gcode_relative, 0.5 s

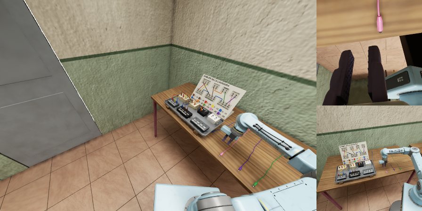R 434 -252 96, -18 23 -96, -77 -64 -1, 20. Base. Camera 25 190 741, 76 5 -65, 6 -100 0

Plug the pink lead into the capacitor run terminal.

G91 G1 X-18.3 Y-11.4 Z-39.7 A3.1 B3.1 C-1.3 S20.1
